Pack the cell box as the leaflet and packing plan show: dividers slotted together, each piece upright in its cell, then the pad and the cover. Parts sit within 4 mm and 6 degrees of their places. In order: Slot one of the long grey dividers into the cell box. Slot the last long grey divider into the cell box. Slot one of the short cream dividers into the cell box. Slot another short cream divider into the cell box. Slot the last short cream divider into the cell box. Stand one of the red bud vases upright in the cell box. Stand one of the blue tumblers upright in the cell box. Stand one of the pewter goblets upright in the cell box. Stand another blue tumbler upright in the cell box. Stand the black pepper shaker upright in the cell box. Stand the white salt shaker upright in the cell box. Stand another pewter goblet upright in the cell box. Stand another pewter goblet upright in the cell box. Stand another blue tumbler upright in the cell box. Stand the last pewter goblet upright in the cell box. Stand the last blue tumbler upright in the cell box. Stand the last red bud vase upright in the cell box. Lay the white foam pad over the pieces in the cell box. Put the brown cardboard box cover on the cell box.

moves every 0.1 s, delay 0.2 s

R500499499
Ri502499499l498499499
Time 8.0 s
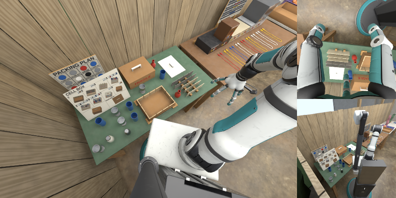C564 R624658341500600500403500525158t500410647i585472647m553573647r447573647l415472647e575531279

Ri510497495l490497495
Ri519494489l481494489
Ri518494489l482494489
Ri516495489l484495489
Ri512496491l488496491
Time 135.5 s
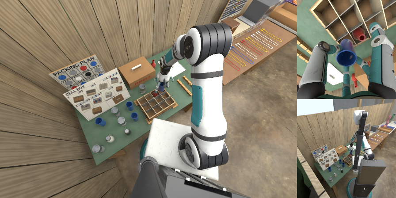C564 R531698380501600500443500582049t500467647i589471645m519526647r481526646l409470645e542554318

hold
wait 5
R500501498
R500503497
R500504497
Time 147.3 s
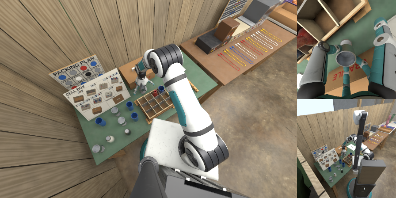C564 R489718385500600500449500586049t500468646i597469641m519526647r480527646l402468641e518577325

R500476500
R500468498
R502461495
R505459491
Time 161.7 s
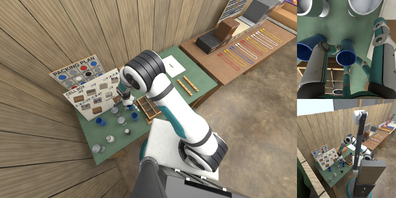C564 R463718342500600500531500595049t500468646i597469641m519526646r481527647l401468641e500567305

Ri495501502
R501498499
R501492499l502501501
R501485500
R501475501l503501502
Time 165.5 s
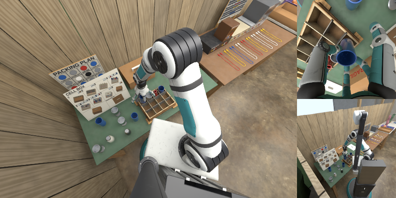C564 R490701353501600500466500594049t500468646i589471645m519526646r481527647l410471645e520552307

R501504499
R500504499
R500504499
R501504499
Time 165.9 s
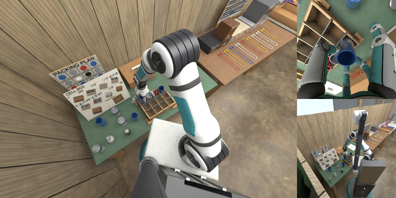C564 R490703353501600500467500594049t500468646i589471645m519526646r481527647l410471645e519553308

R501504499
R501504499
R501504498
R501504498
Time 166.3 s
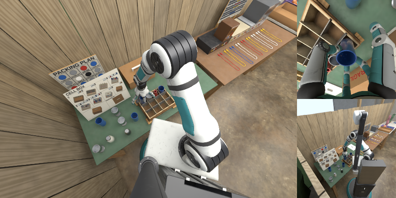C564 R490705353501600500467500594049t500468646i589471645m519526646r481527647l410471645e518555309

R501504498
R500504499
R500504499
R501504499
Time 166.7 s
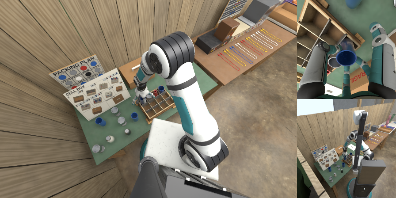C564 R490708353501600500467500594049t500468646i589471645m519526646r481527647l410471645e518556310

R501504499m493490496r508490495
R502504499
R502503499
R502503499
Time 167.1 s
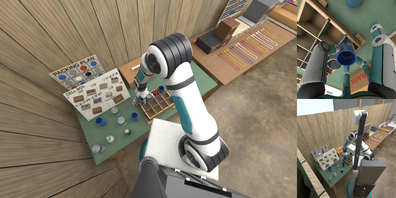C564 R490710353501600500466500594049t500468646i589471645m519526647r481527647l410471645e517558311

R501504499
R500505499
R500505499
R500504499
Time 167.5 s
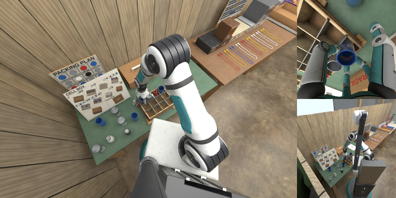C564 R491712353501600500467500594049t500468646i589471645m519526647r481527647l410471645e516559312

R501504499
R501503499
R501502498
R500501498
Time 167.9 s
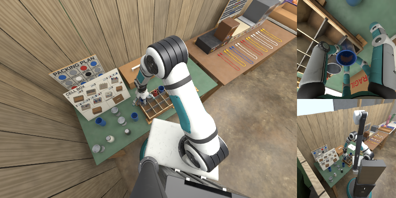C564 R490715353501600500467500594049t500468646i589471645m519526647r481527647l410471645e516561314

hold
R501500500
R501500500
hold
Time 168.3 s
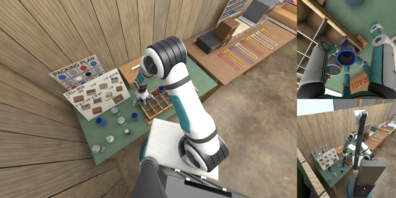C564 R490716353501600500466500594049t500468646i589471645m519526647r481527647l410471645e515562314

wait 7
R500499498
hold
R500499498
R501499498
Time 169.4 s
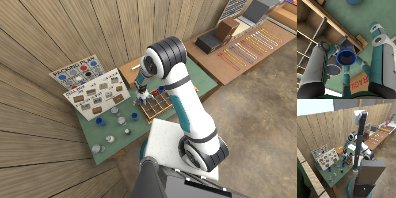C564 R490716353501600500467500594049t500468646i589471645m519526647r481527647l410471645e515562314

hold
hold
R500499499t500509496m494492496r506493496
Rt500503499m498497499r502497499
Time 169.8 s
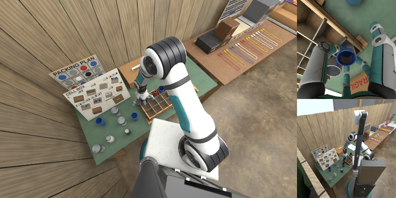C564 R490716353501600500467500594049t500468646i589471645m519526647r481527647l410471645e515563314

Rt500499500m500501500r500501500
R501499499r500501500
Rm501501500r500501500
Rt500499500m501501500r500501500
Rt500497500m502502500r498502500
Rt500494500i508498496m503505500r496504500l492497496
Ri516495491l487496493
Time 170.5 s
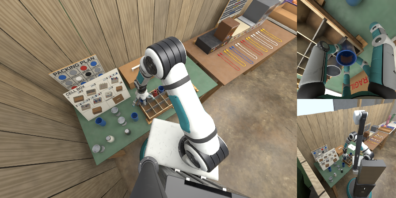C564 R490716353501600500466500594053t500466647i589471645m520527647r480528647l410471645e515563314

Rt500498500i516495491r498502500l487496492
Ri513496491l487496491
Ri509497492l489496491
Ri504499496l491497493
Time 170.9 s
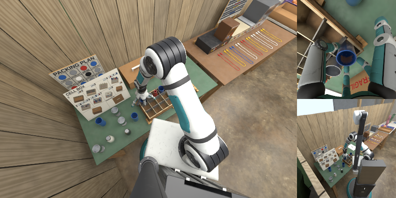C564 R490716353501600500467500594063t500460647i602467638m523532647r477532647l400468639e515563314

Ri507498493
Rl497499498
R501498499
R501492499i506498494
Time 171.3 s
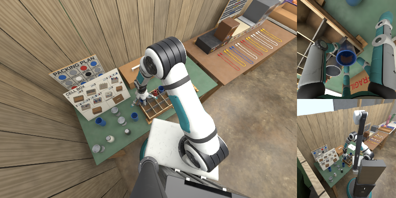C564 R490716353501600500467500594063t500461647i607465635m523532647r477532647l388464630e515563314

R500485499t500502500i504499496m498498500r501498500
R499475497t500505500m496495500r503495500
R496470492t500505500i503499497
R485475482500498500500t500502499m499498499r501498499
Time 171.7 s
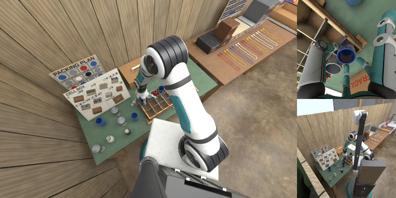C564 R490713353501600500467500594063t500461647i610465632m523532647r477532647l389464631e516560313

R474486472500496500500t500506498i502499498m497495498r504495498l499500499
R467494466500495500500t500501499i504499497m499498499r501499499l498499498
R466497463500495500500t500506499i502499498m496495499r504495499l500500499
R467498462500495501500t500508497i499500501m495493497r505493497l502501502
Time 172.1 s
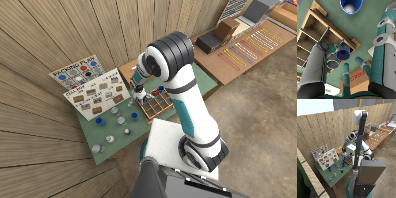C564 R483704347501600500464500593052t500466646i609465633m520527646r480527646l389464631e514553305

R468498462499495501500t500511496i494502505m494492496r506492496l506502505
R470498462499495500500t500495502i502499498m503503501r498503501l496499496
R472498460500495500500t500492504l496498496
R482499456500496501500l494498495
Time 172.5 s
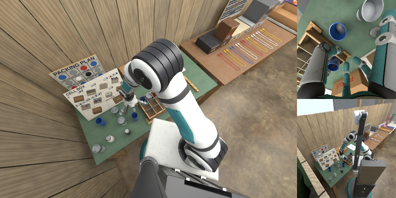C564 R469703331500600500457500590034t500475643i609465633m515520643r485520643l392465634e507552296

R493500452499496501500t500497501m502503502r498503502
R500499451499496501500
R503498452500496500500
R504502453500497500500
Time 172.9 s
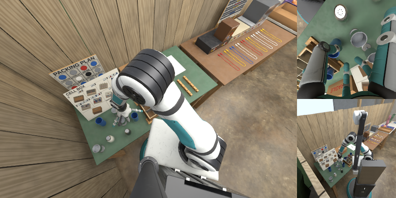C564 R461703313500600500451500587049t500468647i612463630m519526646r481526646l387463629e502550287

R504508456499497501500
R504517470499497500500
R502523485
R501521495
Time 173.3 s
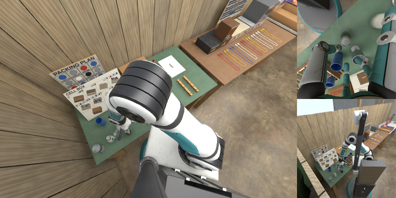C564 R461705293500600501447500585050t500467646i612463629m520526647r481526647l388464630e499548277

R501514499
R501507500
hold
hold
